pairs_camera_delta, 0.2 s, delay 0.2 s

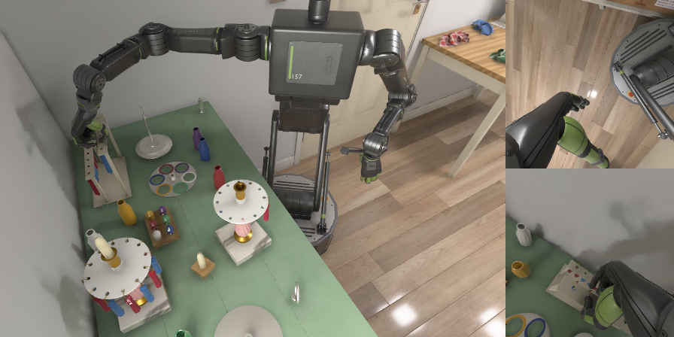R -496 -78 979, 24 59 77, -90 44 -6, 7, tips 17 31 106, 18 62 107, 6 43 74, -10 40 66, -22 39 60. L 466 -11 1283, 18 -13 98, -12 -99 -11, 96, tips 15 12 123, 21 -106 124, 4 -106 125, -13 -107 122, -28 -104 102. Base. Camera 1630, -1 -69 -73

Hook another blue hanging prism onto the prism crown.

R: position x=+0 y=+0 z=+1 grip=-5 thumb thumb_x=+0 thumb_y=+1 thumb_z=+0 index index_x=+0 index_y=-5 index_z=+0 middle middle_x=+0 middle_y=+0 middle_z=+0 ring ring_x=+0 ring_y=+0 ring_z=+0 little little_x=+0 little_y=+0 little_z=+0 | L: position x=+0 y=+0 z=+0 rotation rx=+0.1 ry=+0.0 rz=+0.0 | base forward=+0 left=+0 turn_left=+0.0
